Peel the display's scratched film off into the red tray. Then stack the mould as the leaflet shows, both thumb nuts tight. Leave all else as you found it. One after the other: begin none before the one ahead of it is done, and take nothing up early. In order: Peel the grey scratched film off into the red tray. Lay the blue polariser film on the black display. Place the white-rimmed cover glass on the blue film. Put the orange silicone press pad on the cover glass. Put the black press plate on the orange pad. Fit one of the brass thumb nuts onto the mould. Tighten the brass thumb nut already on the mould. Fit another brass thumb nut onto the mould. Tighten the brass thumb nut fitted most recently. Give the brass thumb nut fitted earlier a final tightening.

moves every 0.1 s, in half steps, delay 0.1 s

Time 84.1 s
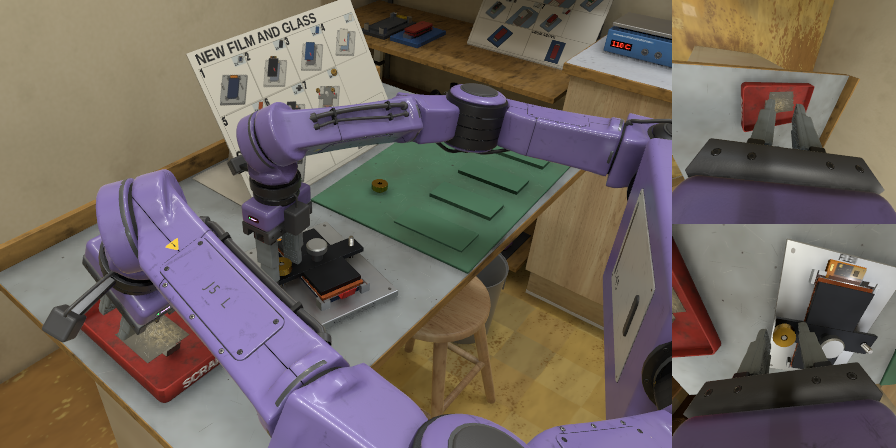C537 R481654427500600500552500585041e554612465 L440629377463586535435449556026e519592298

R500500500500366500500e497528495
R500500500500390500500e497524495
R500502500500434500500
R500500500500472500500
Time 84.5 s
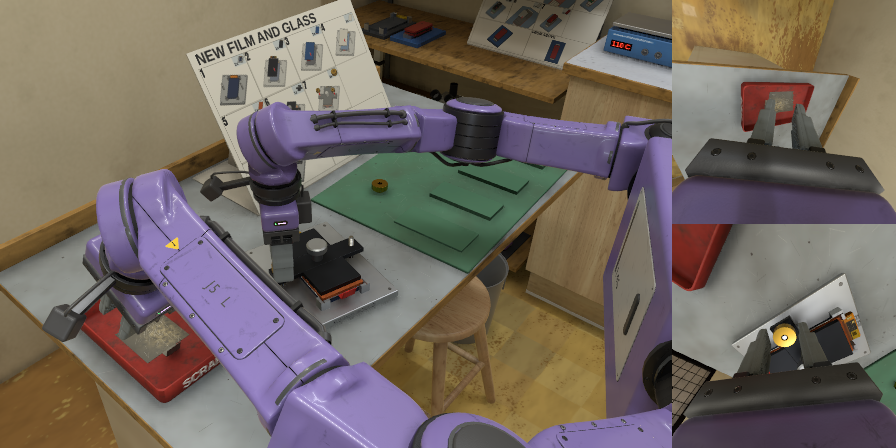C537 R481654428500600500478500597041e553617464 L440629377463586535435449556026e519592298

hold
hold
hold
R500500500500500500476
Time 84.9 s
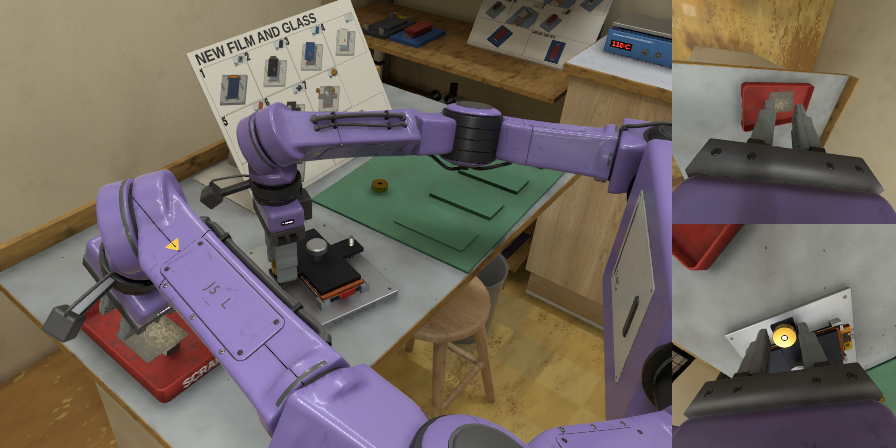C537 R480654428500600500466500594041e553618464 L440629377463586535435449556026e519593298

hold
hold
hold
R500500498500524500500
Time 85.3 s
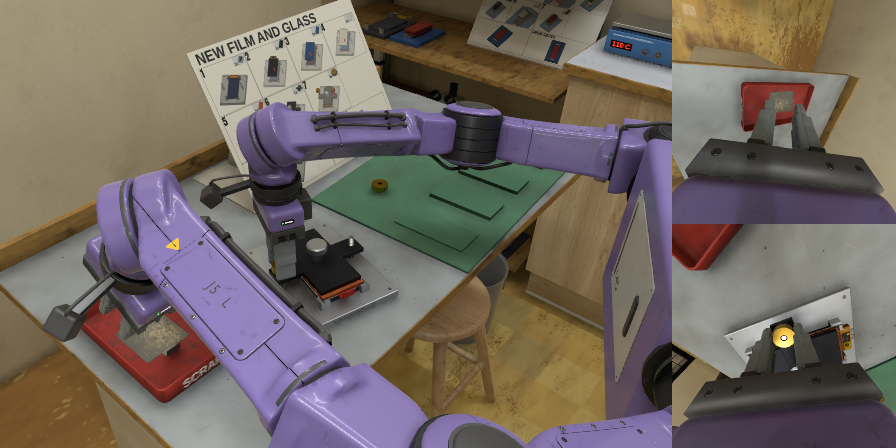C537 R480654428500600500466500594029e553618464 L440629377463586535435449556026e519593298

R500500498500568500500
R500500498500606500500e505478507
R500500498500626500500e505476507
R500500500500632500500e505476507
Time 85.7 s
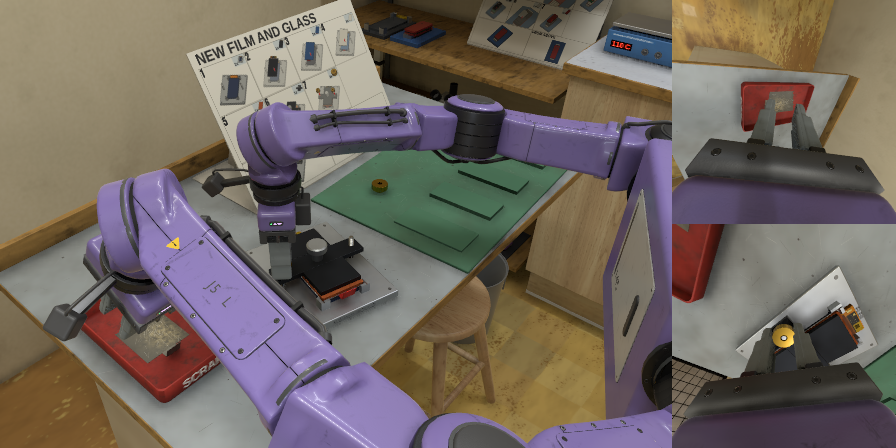C537 R481654428500600500506500600029e553615464 L440629377463586535435449556026e519593298

R500500500500634500500e503472505
R500500500500634500500e505470505
R500500500500634500500e503470503
R500500500502634500500e504470501
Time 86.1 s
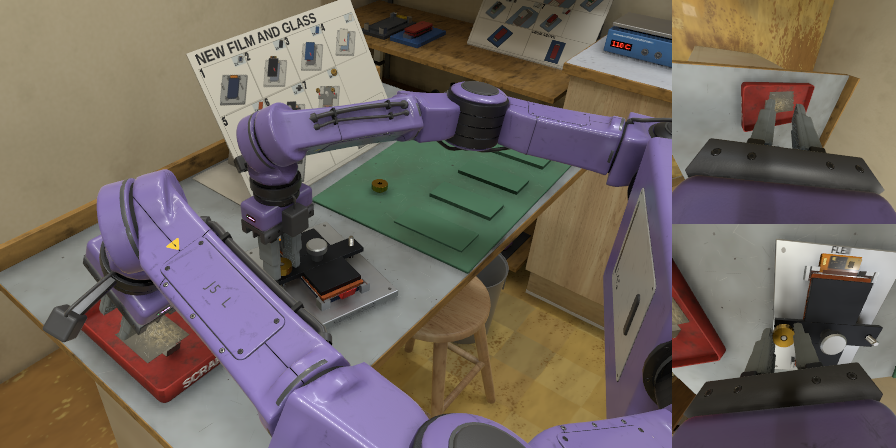C537 R482654427500600500576500565029e554611465 L440629377463586535435449556026e519592298

R500502500502634500500e502472498
R500502500500634500500e503470497
R500502500500634500500e503470495
R500502500500634500500e503470495
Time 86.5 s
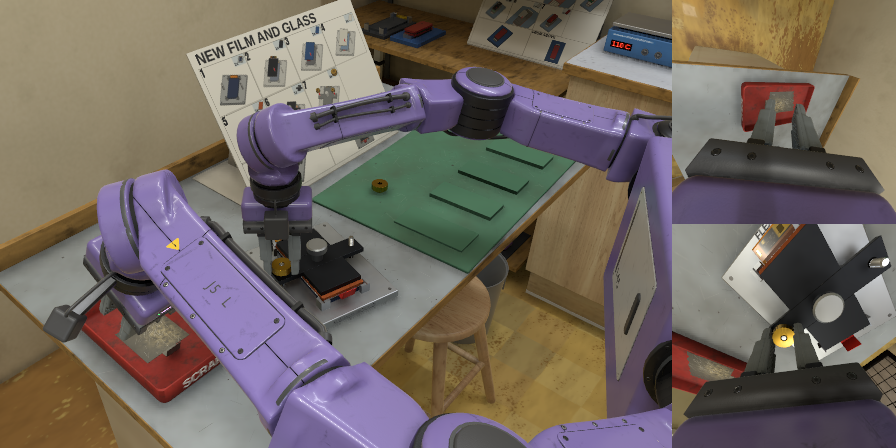C537 R481654426500600500600500491029e554606465 L440629377463586535435449556026e519592298

R500502500500634500500e504470493
R500502500500634500500e504470491
R500502500500636500500e504472491
R500502500500636500500e504472491
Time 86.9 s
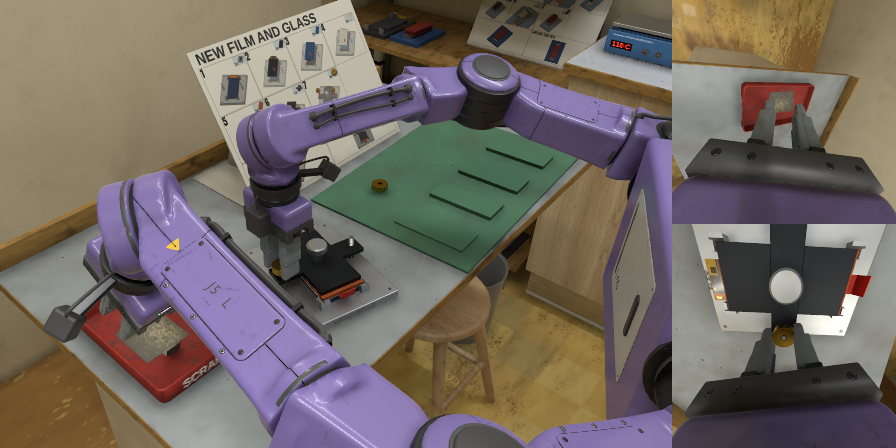C537 R481655425500600501562500422028e555600464 L440629377463586535435449556026e519592298

R500502498500634500500e504470489
R500502498500634500500e505470487
R500502498500634500500e505470485
R502502498500634500500e505472485
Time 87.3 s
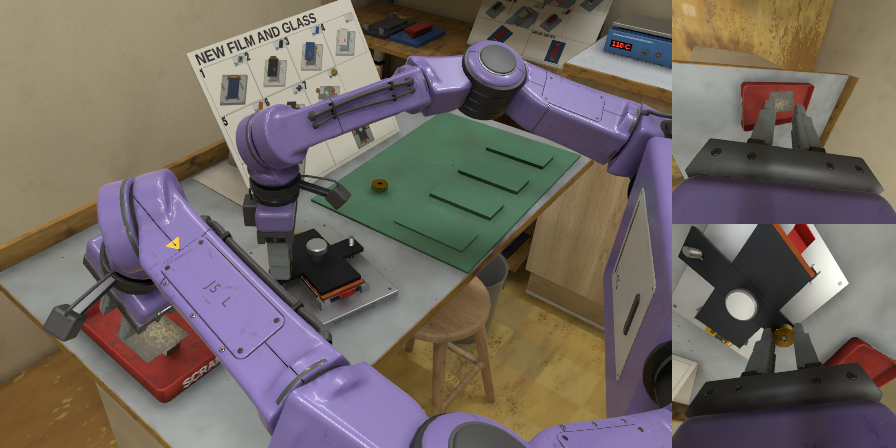C537 R480655425500600500486500401028e556595462 L440629377463586535435449556026e519592298

R500500498500634500500e506472483
R500500498500634500500e506472481
R502500498500634500500e505472478
R502502498500634500500e505474478
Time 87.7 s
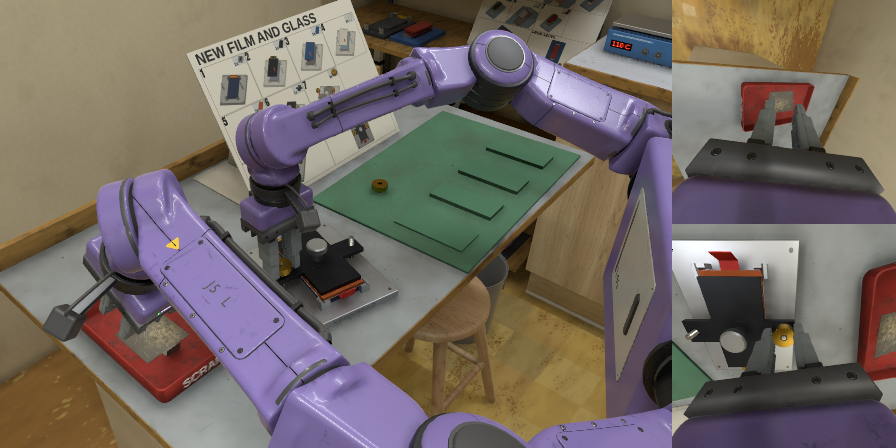C537 R479655426500600500419500441028e557590459 L440629377463586535435449556026e519592298

R500502498500634500500e505474477
R500502498500610500500e505480478
R500500498500568500500
hold
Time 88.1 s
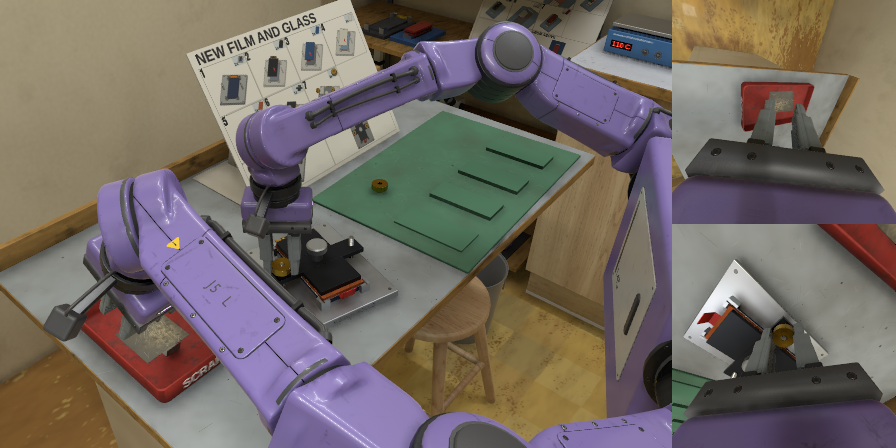C537 R479655427500600500400500510028e558586456 L440629377463586535435449556026e519592298

hold
hold
hold
R500500498500500500516
hold
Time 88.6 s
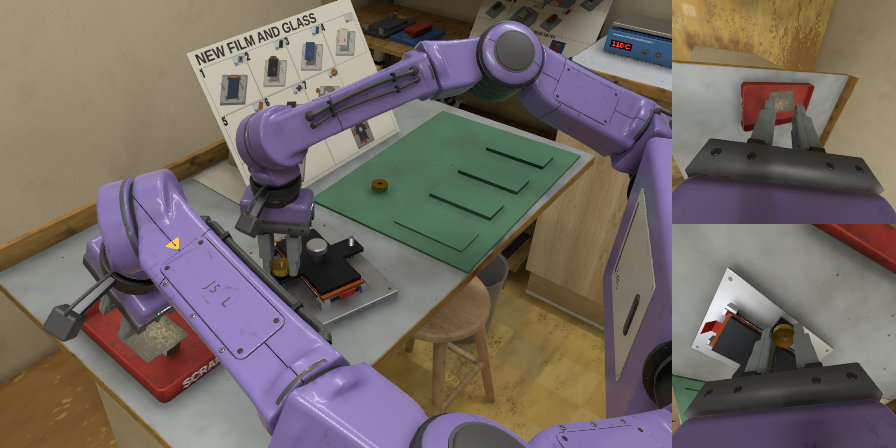C537 R479655427500600500401500517028e558585455 L440629377463586535435449556026e519592298

R500500500
hold
R502486502500498500500
R502462500
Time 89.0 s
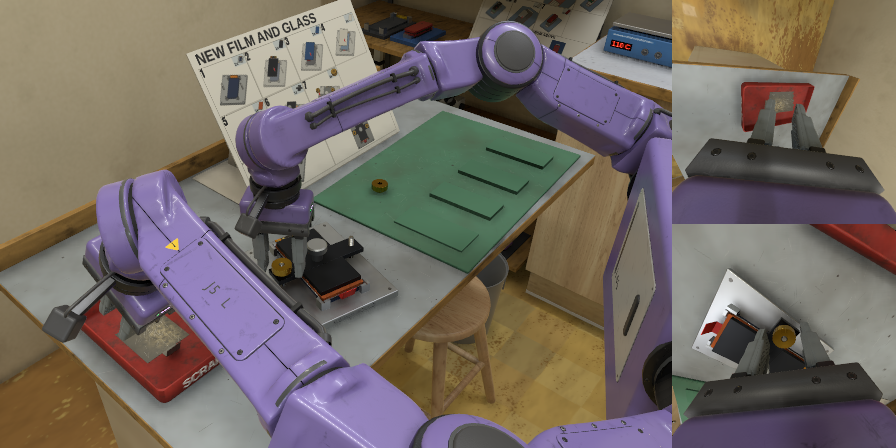C537 R479655427500600500401500517044e558585455 L440629377463586535435449556026e519592298

R510440512500480500500
R523432536500450500500
R536446559500420500500e534478571
R545474575500400500500e540492592
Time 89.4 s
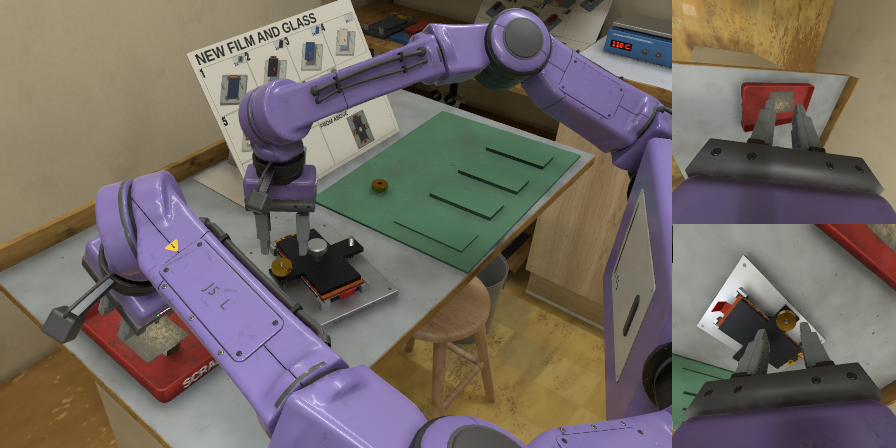C537 R481645430500600500400500500044e561582456 L440629377463586535435449556026e519592298

R549498584500388500500e542506601
R553510587500384498500e546518602
R553512585500384498500e547526596
R554510583500384498500e548532590
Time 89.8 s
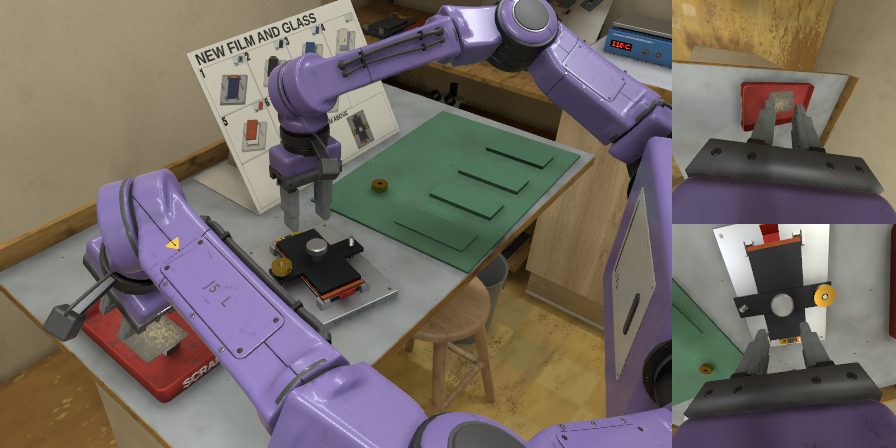C537 R490644443500600500421500439044e568581473 L440629377463586535435449556026e519592298

R552510583500384498500e549538584
R551510585500384498500e553540579
R551512585500384498500e554544573
R552512583500384498500e555546567
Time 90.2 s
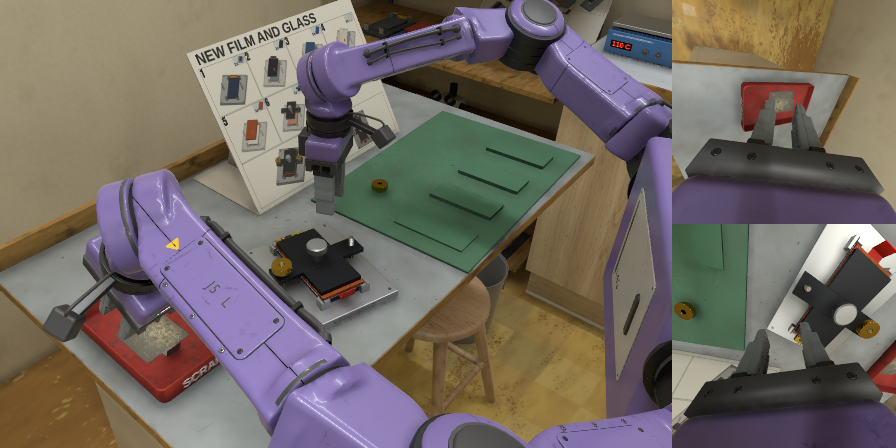C537 R499646457500600500478500402044e576587488 L440629377463586535435449556026e519592298

R550512582500384498500e556548561
R550512582500384500500e558548555
R550510582500384500500e559546549
R552510583500384500500e560546544
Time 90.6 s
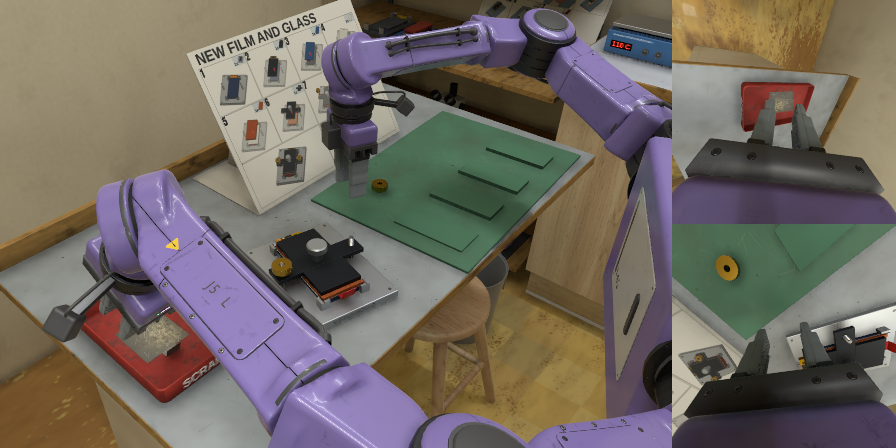C537 R508648471500600500546500411044e586595500 L440629377463586535435449556026e519592298

R554512583502384498500e561544540
R554514583502384498500e560542533
R547512578502394498500e556536526
R539510566500412500500
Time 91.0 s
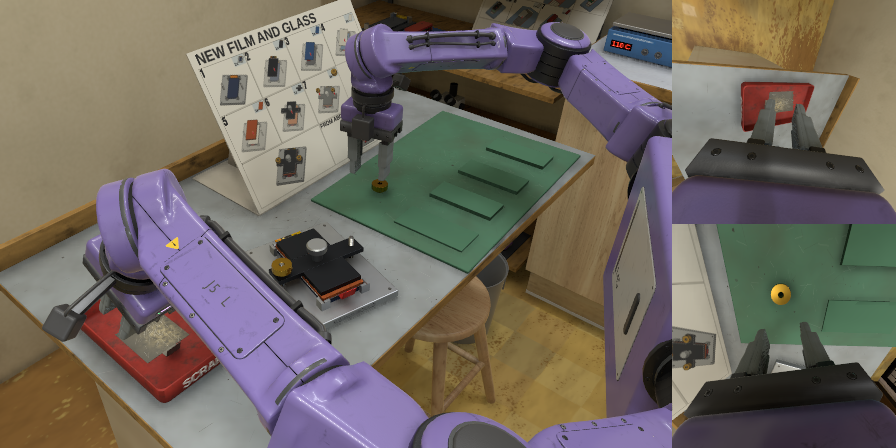C537 R518650486500600501592500461044e597603507 L440629377463586535435449556026e519592298

R527506547500438500500
hold
hold
hold
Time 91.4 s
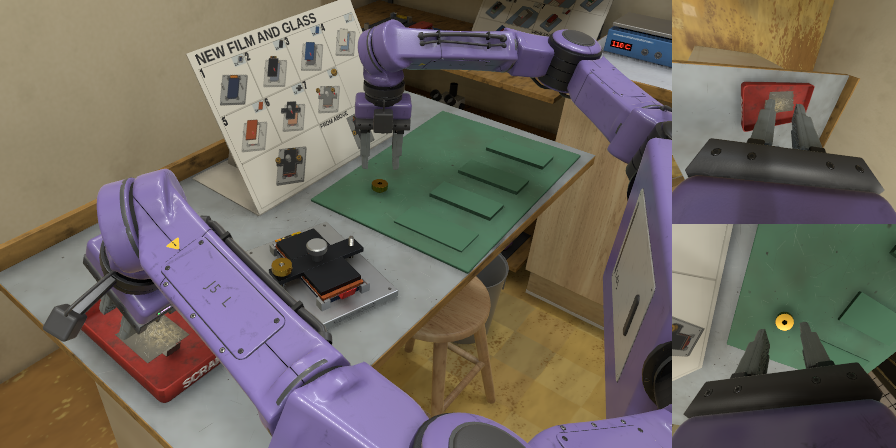C537 R523651494499600500600501495044e603607510 L440629377463586535435449556026e519592298

hold
R500500500
R500504500
R500518500
R502536500
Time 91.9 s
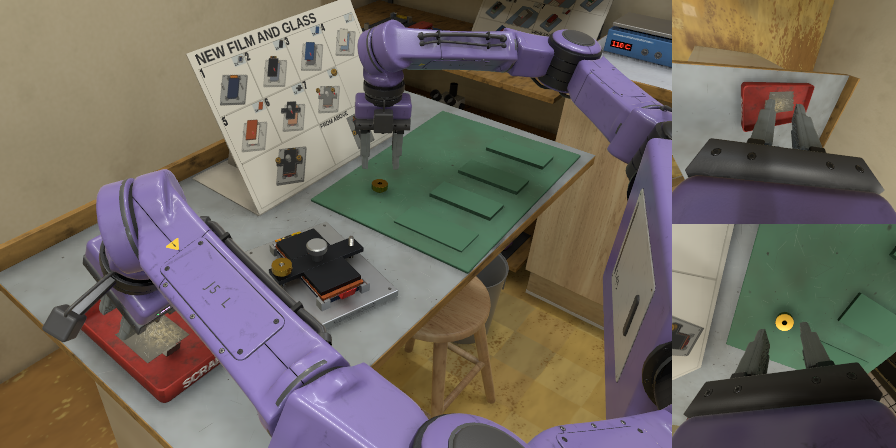C537 R523651494500600500600500495044e603607510 L440629377463586535435449556026e519592298

R502548500
R502552500
R502546500500498500500
R502538498
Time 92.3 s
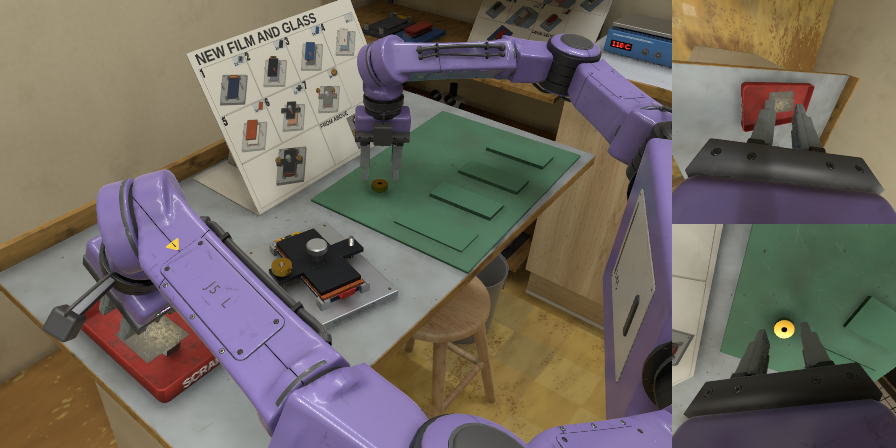C537 R523658494500600501600500495044e604609510 L440629377463586535435449556026e519592298

R500524500
R500510498500500500473
R500502500
hold
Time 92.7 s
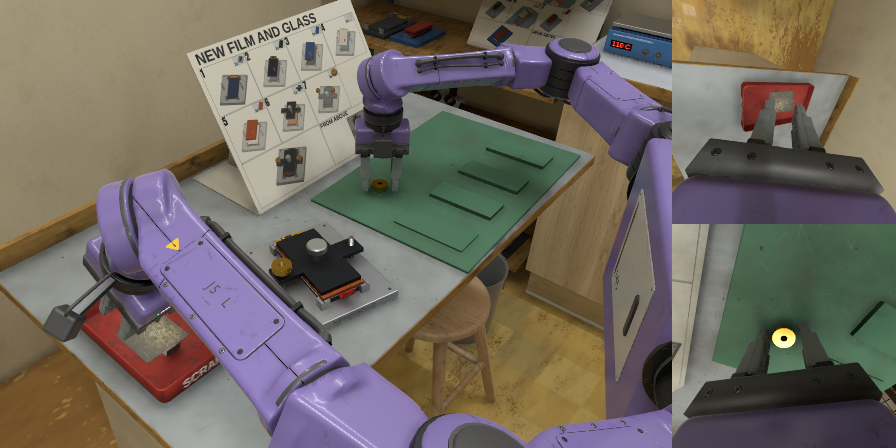C537 R523663494500600501600500496030e604611510 L440629377463586535435449556026e519592298

R500500500
R500496500
R500476500
R500448500e496490499
R497418493500492500500
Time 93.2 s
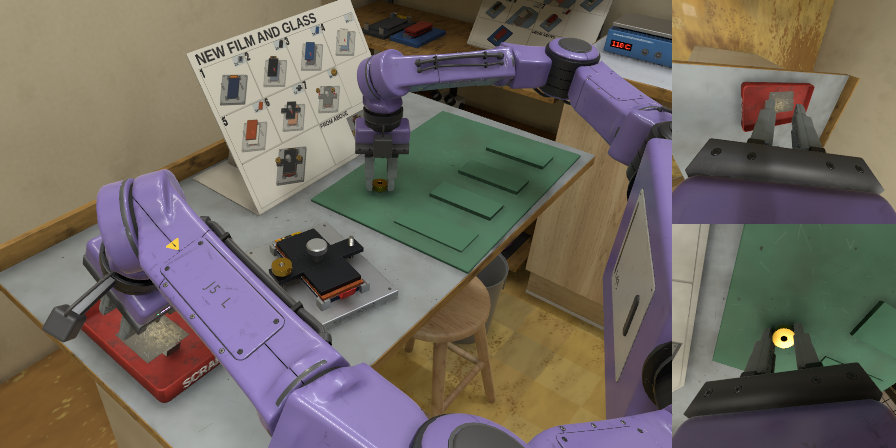C537 R523662494500600500600500496029e604611510 L440629377463586535435449556026e519592298

R494402482500478500500
R489410457500450500500
R481428435500422500500
R477458415500400500500e453492482
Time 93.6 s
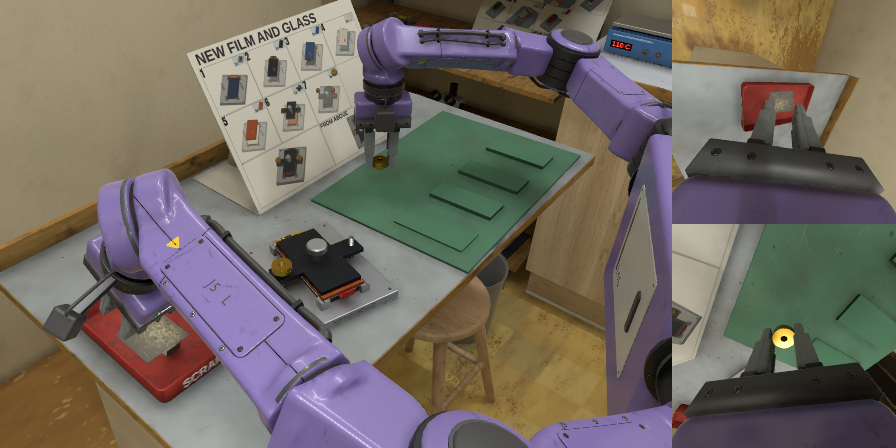C537 R522647491500600500600500508029e602606509 L440629377463586535435449556026e519592298

R475480409500392500500e447504480
R473492408500388500500e443512478
R470498410500388500500e440514475
R473500408498388500500e438518472
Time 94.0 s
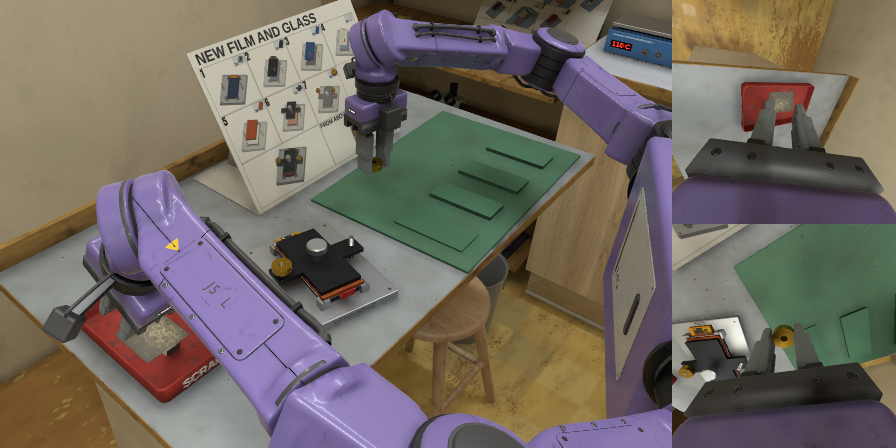C537 R518642477500600501576500564029e593605506 L440629377463586535435449556026e519592298

R473502406498388500500e437520468
R473502404498388500500e436522464
R473502404500388500500e435524460
R473504404500388502500e436528456
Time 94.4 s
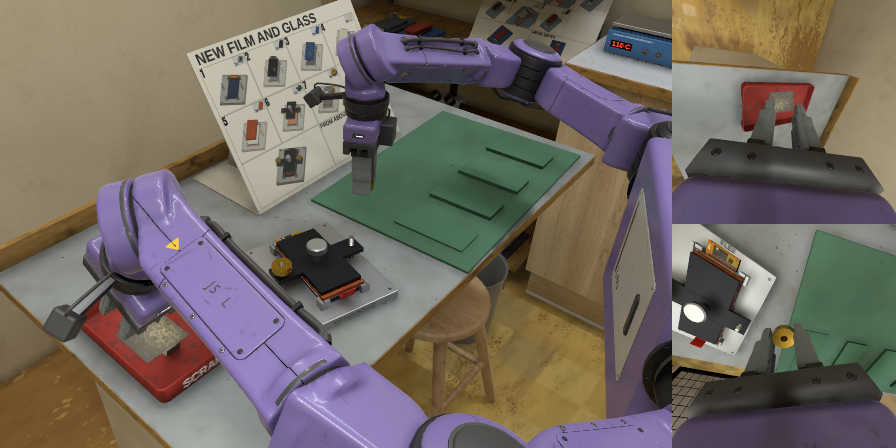C537 R513642462500600500519500598029e582608500 L440629377463586535435449556026e519592298

R477512409500394502500e440536454
R482528431498420500500
R489538457500450500500
R494532480
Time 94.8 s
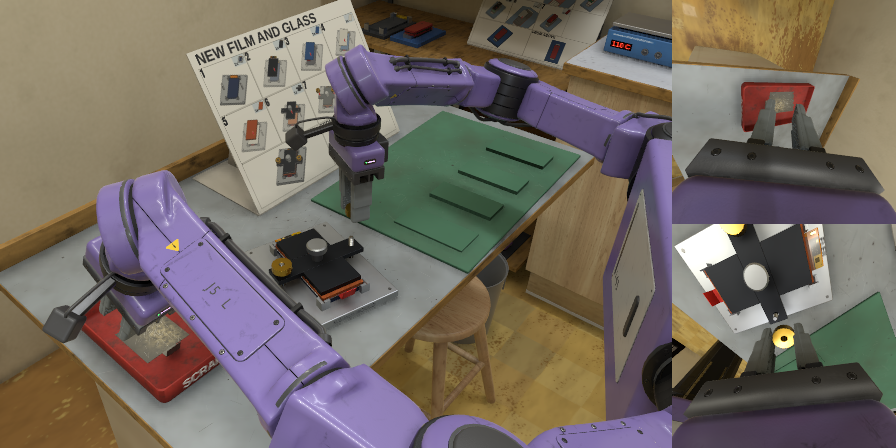C537 R508644446500600500458500591029e572614493 L440629377463586535435449556026e519593298

hold
hold
hold
R500500500500500500500
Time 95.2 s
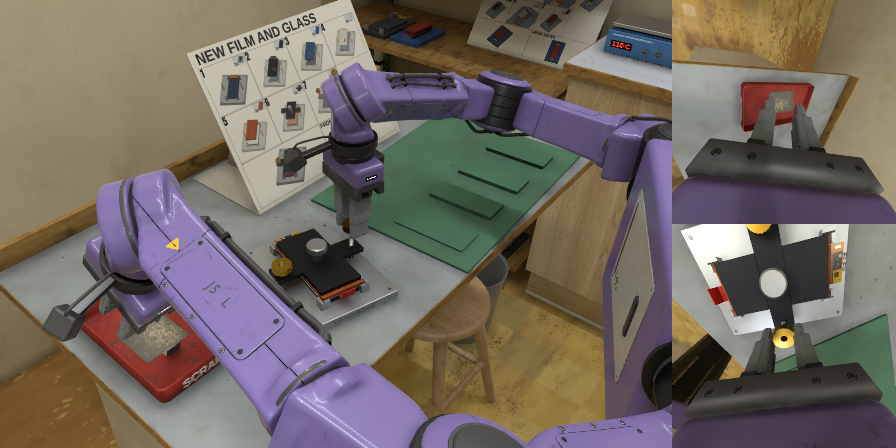C537 R507648444500600500450500586029e570617492 L440629377463586535435449556026e519593298

hold
R500500500500490500500
R500500500500474500500
R500500500500452500500
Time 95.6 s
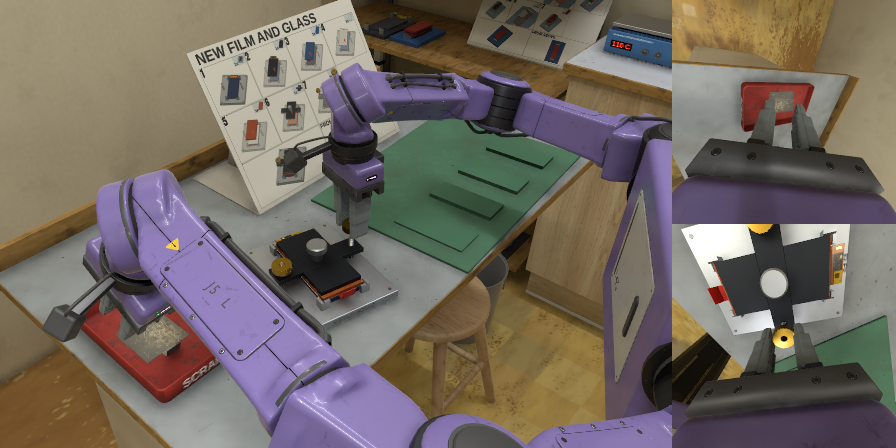C537 R507648444500600500447500585029e570618492 L440629377463586535435449556026e519593298

R500498500500432500500
R500498500500420500500e498514498
R500500498500414500500e497518495
R500500498500422500500e495520493
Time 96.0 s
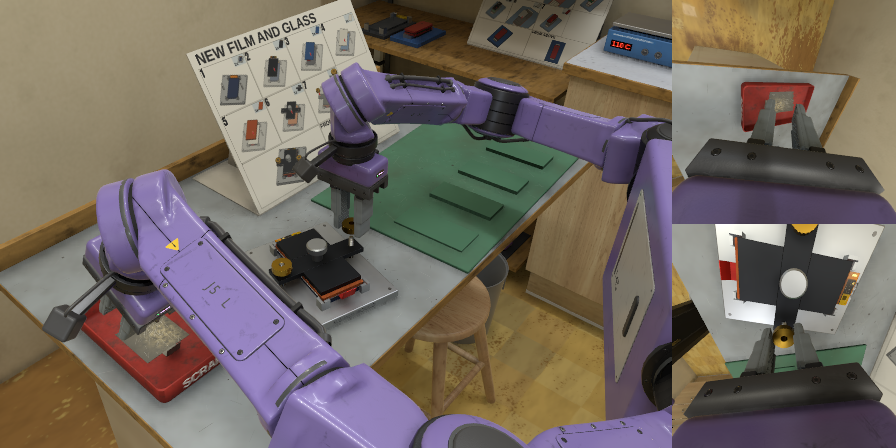C537 R506648444500600500418500557029e570620491 L440629377463586535435449556026e519593298

R500500498500438500500
R500504500500458500500
R500510500
R500516500
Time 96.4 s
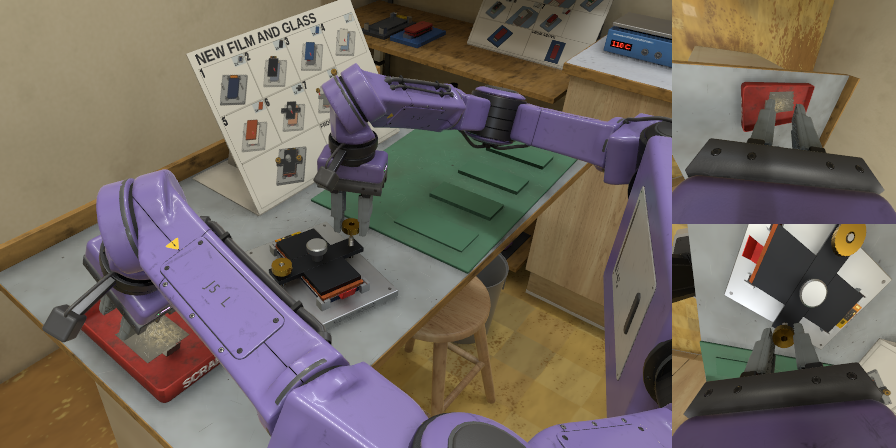C537 R506649443500600500403500525029e569623490 L440629377463586535435449556026e519592298

R502518500500498500500
R502520500
R500520500
R500518500
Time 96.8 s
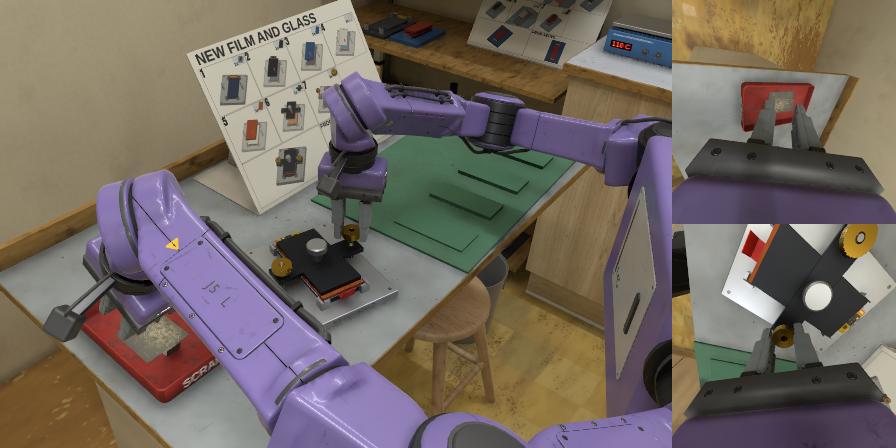C537 R506652443500600500403500524029e570626490 L440629377463586535435449556026e519592298

hold
R500504500500524500500
R500502500500566500500
R500502500500606500500e506468511
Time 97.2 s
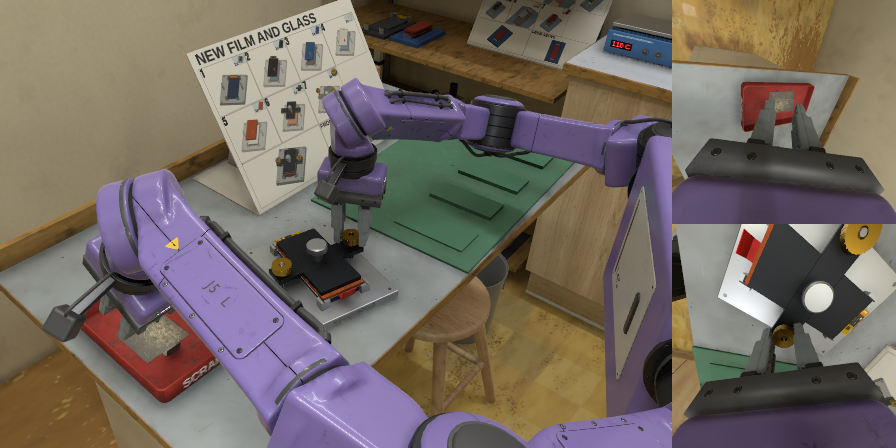C537 R506653443500600500405500531029e570627490 L440629377463586535435449556026e519592298

R500502500500628500500e506462511
R500500500500634500500e508460512
R500502500500636500500e506456509
R500502500500636500500e509456508
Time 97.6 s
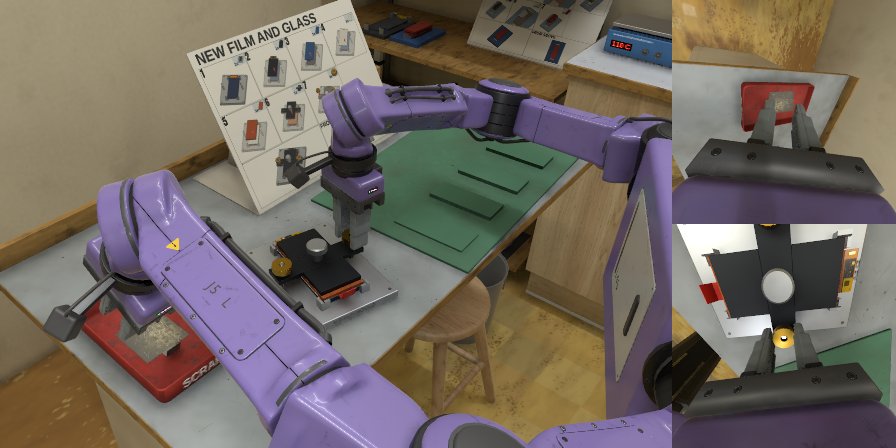C537 R506654444500600500450500587029e571621492 L440629377463586535435449556026e519592298

R500502500500636500500e507456506
R500502502500636500500e509458506
R500502502500634500500e507458504
R500502502500634500500e508458502
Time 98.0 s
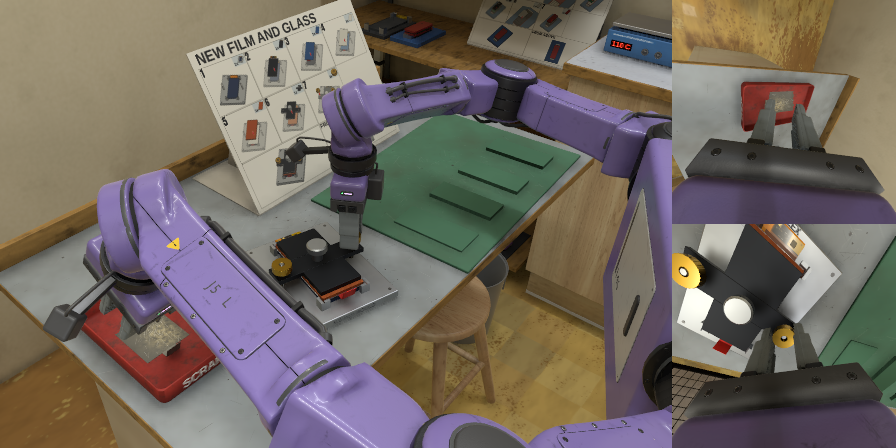C537 R507654444499600500529500596029e572613493 L440628377463586535435449556026e519592298

R500502502500636500500e506458499
R500502502500636500500e507458497
R500502502500636500500e507458497
R500502500500636500500e507458495
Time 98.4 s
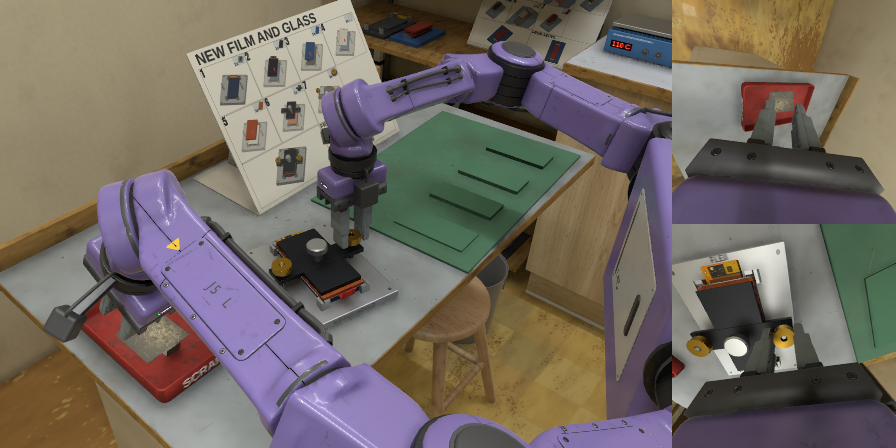C537 R508654443499600500589500545029e573606493 L440629377463586535435449556026e519592298

R500502500500636500500e508458493
R500502500500634500500e508458493
R500502500500634500500e508458491
R500502500500634500500e506458489
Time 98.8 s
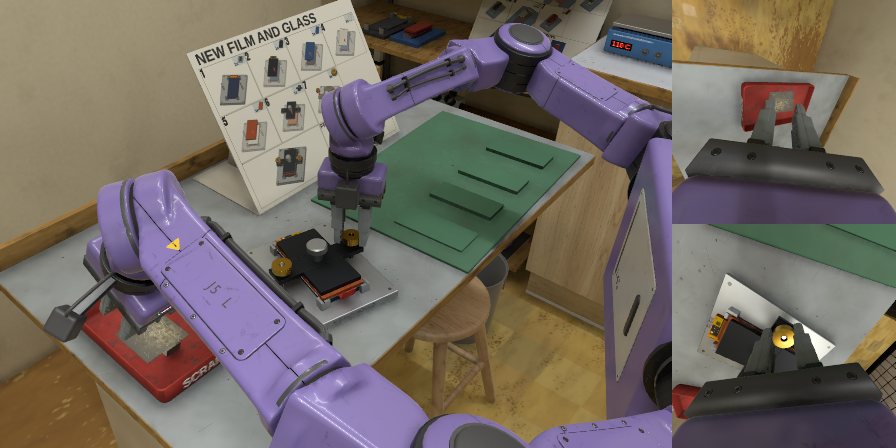C537 R508654442500600501594500466029e575599492 L440629377463586535435449556026e519592298

R500502500500636500500e507458487
R500502498500636500500e507456485
R500502498500636500500e506456483
R500500498500636500500e507456479
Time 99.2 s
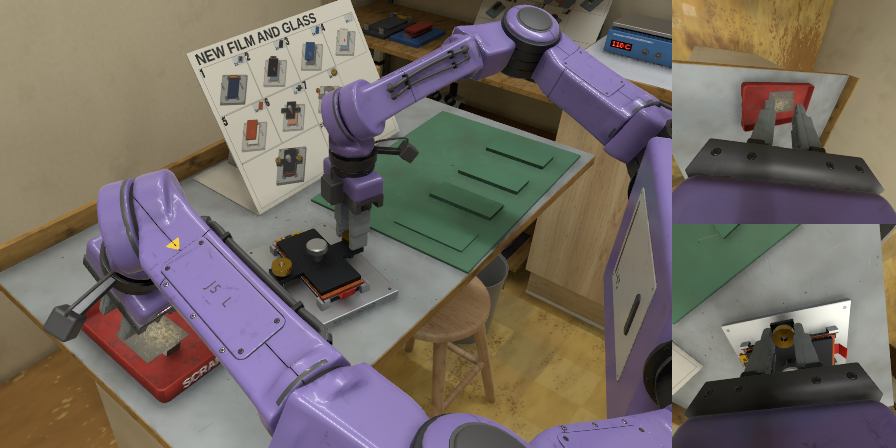C537 R507654442500600501540500408029e576591490 L440629377463586535435449556026e519592298

R500500498500636500500e507456477
R500500498500634500500e505456475
R500500498500634500500e506454473
R500500498500636500500e505454468
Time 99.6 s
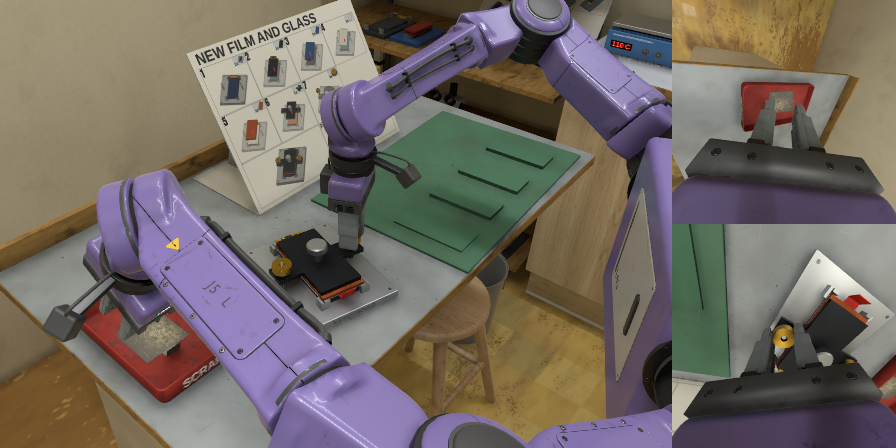C537 R506654442501600500461500408029e577584486 L440629377463586535435449556026e519592298

R500500498500636500500e506454464
R500500498500612500500e505462468
R500500500500568500500
hold
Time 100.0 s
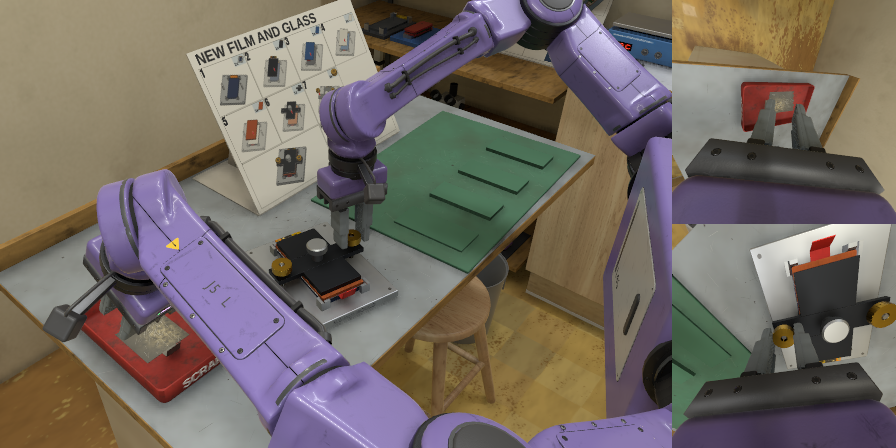C537 R506654442501600500409500458029e578576481 L440629377463586535435449556026e519592298

hold
hold
hold
R500500498500500500515
R500500498500500500512
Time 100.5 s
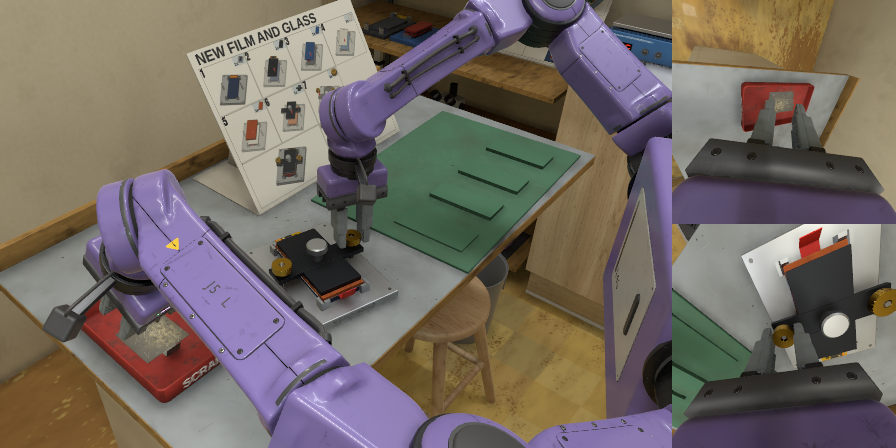C537 R506654443501600500407500464029e578575480 L440629377463586535435449556026e519592298

hold
R500500500
R500500500500476500500
R500500500500436500500
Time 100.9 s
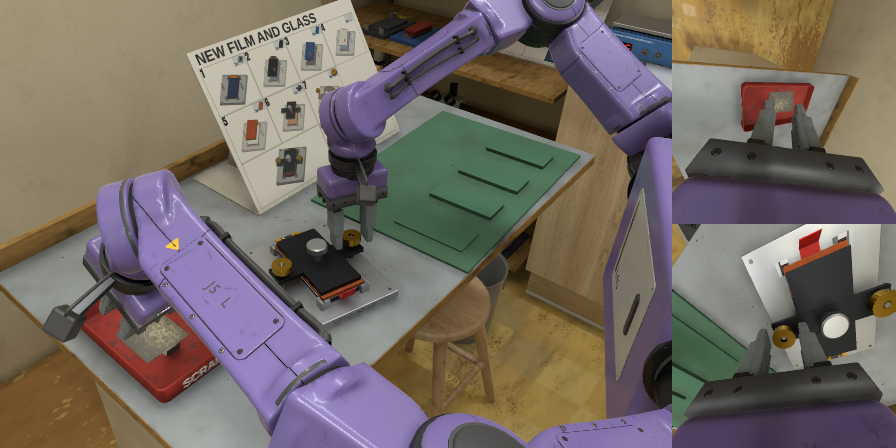C537 R506654442501600500407500464041e578575480 L440629377463586535435449556026e519592298

R502500500500400500500e496536530
R502500502500380500500e494544536
R501498504500374500500e495548534
R500498502500372500500e494544529
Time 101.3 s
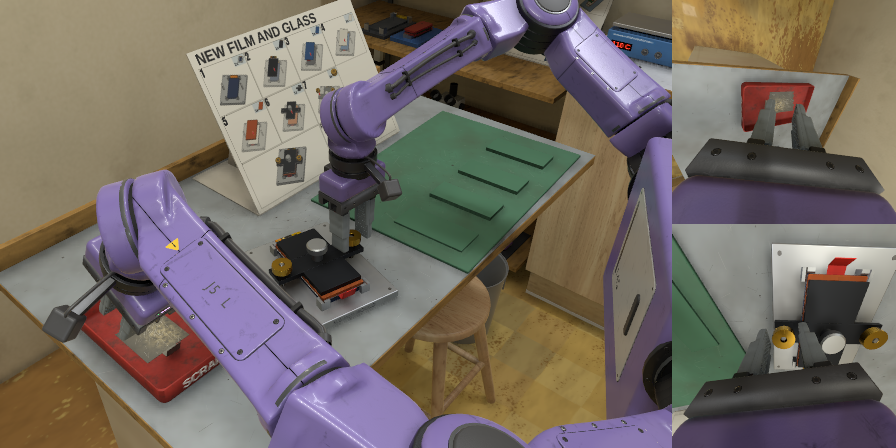C537 R506654442501600500434500425041e578579484 L440629377463586535435449556026e519592298

R500500502500372500500e495544525
R500500500500372500500e493544523
R500502502500372500500e494544519
R500502502500372500500e494542517
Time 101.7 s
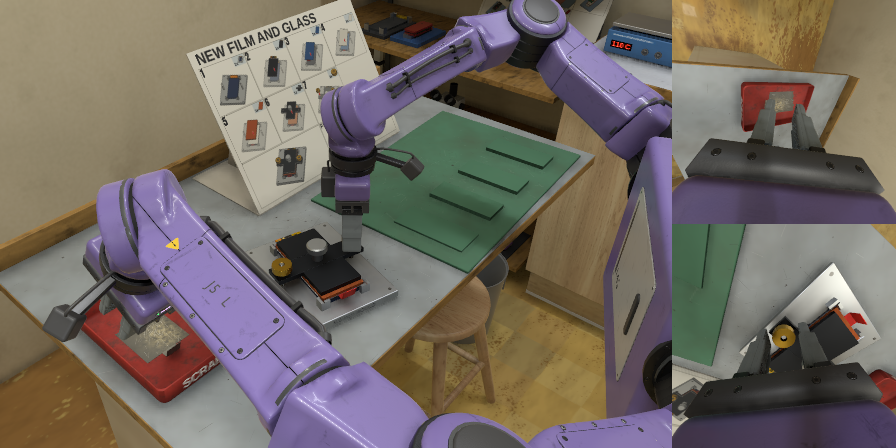C537 R507654442500600500505500400041e577587488 L440629377463586535435449556026e519592298

R500500502500372500500e493542515
R500500500500372500500e493540513
R500500500500372500500e494540511
R500500500500372500500e494540511
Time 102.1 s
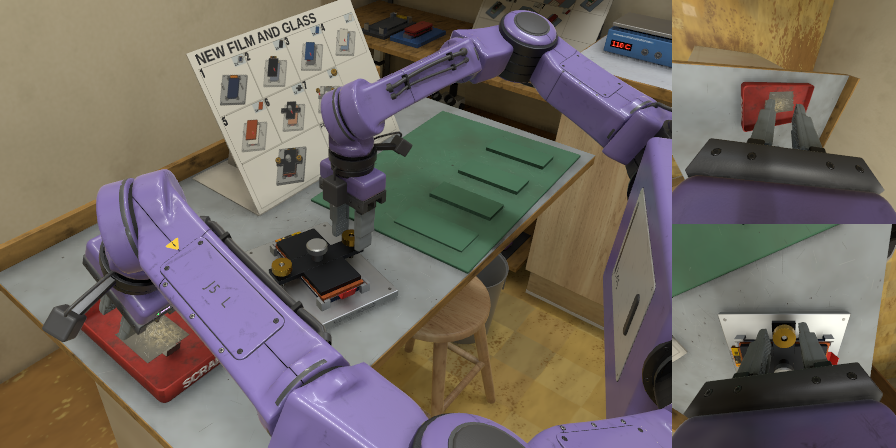C537 R507654442500600500573500432041e575594491 L440629377463586535435449556026e519592298

R500500500500372500500e492542509
R500502500500372500500e492540507
R500502500500370500500e493540505
R500500500500370500500e493540505
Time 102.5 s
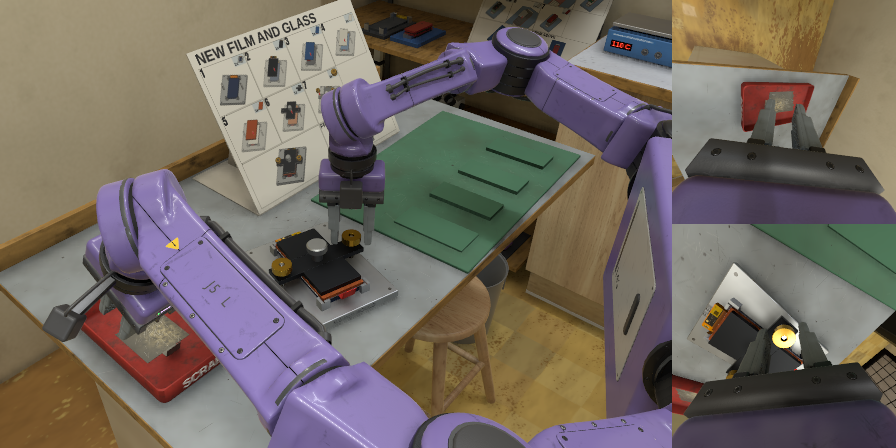C537 R508654443500600500600500502041e574601493 L440629377463586535435449556026e519592298

R500500498500372500500e493540503
R500502500500372500500e492540500
R500502500500372500500e496542501
R500500500500372500500e494540499
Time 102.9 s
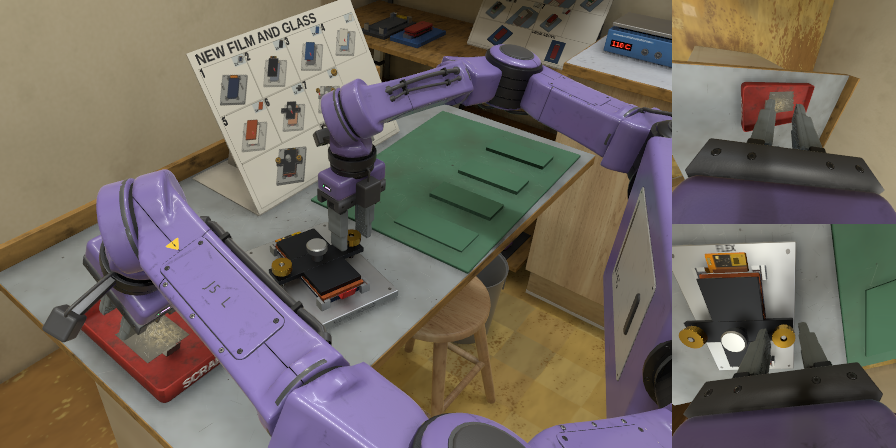C537 R508654443500600500570500571041e573608493 L440629377463586535435449556026e519592298

R500500500500372500500e494544499
R500500500500372500500e495542497
R500500500500372500500e495542495
R502502500500372500500e495540495
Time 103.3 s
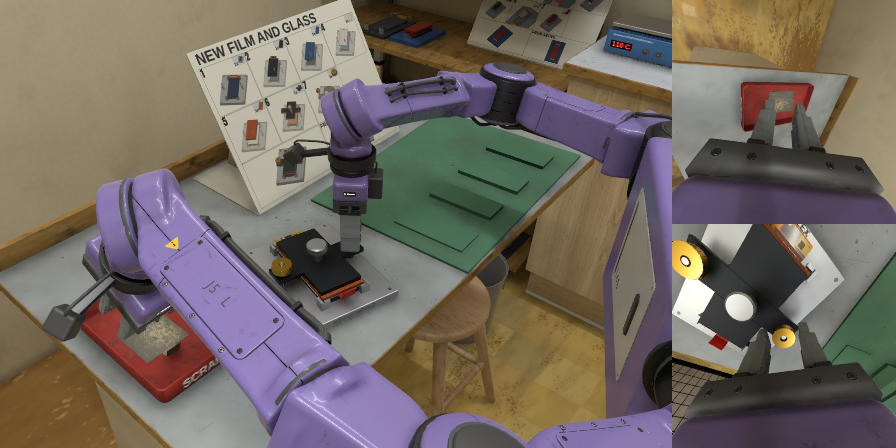C537 R507654444500600500501500600041e572615493 L440628377463586535435449556026e519592298

R500500500500394500500e497534495
R500500500500436500500
hold
hold
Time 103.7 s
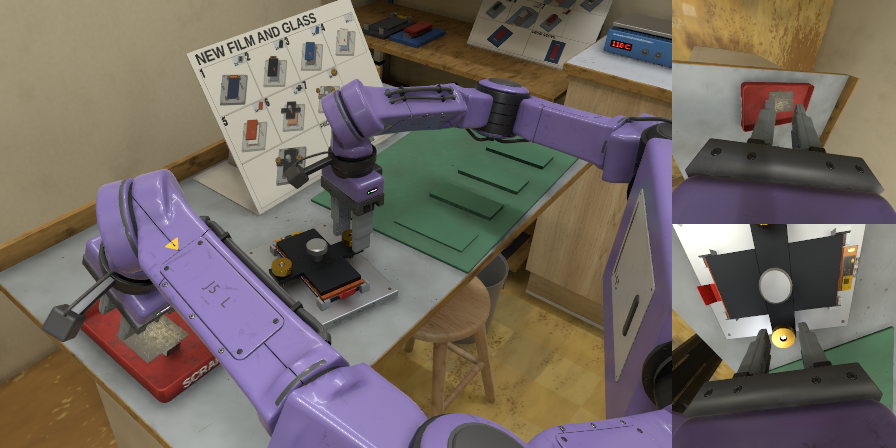C537 R506654444500600500441500581041e571621492 L440629377463586535435449556026e519592298

hold
R500500498500500500476
hold
hold
